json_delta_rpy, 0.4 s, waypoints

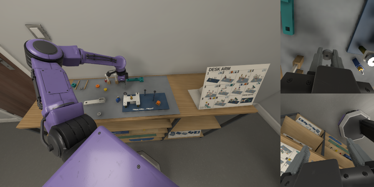R 391 -335 301, 0 0 -100, -99 10 0, 94. L 472 443 64, 0 0 -100, -79 -62 0, 24. Base. Head 34 52. Camera 113 42 615, 52 34 -78, 56 -83 0

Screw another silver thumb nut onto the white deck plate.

{"right": {"position": {"x": -0.3, "y": -0.3, "z": 0.0}}, "left": {"position": {"x": -5.0, "y": -13.5, "z": 63.2}, "rotation": {"roll": 0.0, "pitch": -0.2, "yaw": 7.6}, "grip": 0.01}}
